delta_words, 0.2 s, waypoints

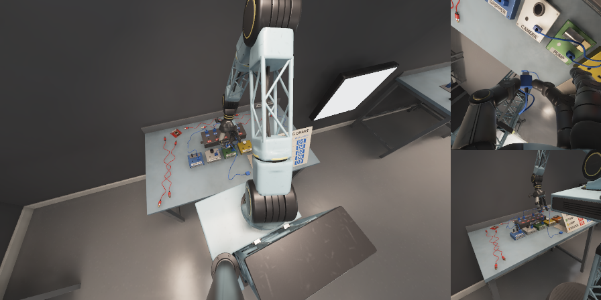R 7 812 552, -7 90 -43, 67 36 65, 20, tips 0 -21 175, 30 94 177, 0 21 177, -30 106 171. Camera 1889, 0 85 53, 100 0 0

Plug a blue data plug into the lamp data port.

R right 41 down 3 away 26 tipnear 1 cw 3 tipright 8 close 15t500518493i500499500m500473488r500502499
